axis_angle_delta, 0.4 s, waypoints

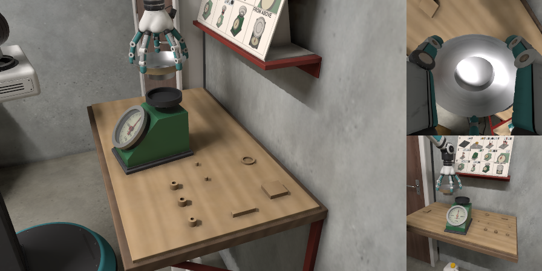R 500 -232 254, 2 -1 -100, -37 -93 0, 156, tips 0 -87 147, 83 -27 146, 51 70 147, -50 69 147, -81 -26 147. Base. Camera 55 -1219 604, 45 74 -50, 85 -52 -1

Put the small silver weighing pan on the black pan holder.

position: -3.5 -8.5 1.9; rotation: 0.73 0.63 0.28 1.0; gripper: 14.2; thumb: 0.0 0.5 0.1; index: -0.8 0.3 0.2; middle: -0.5 -0.6 0.2; ring: 0.5 -0.7 0.2; little: 0.8 0.3 0.2
base: 0.0 0.0 0.0
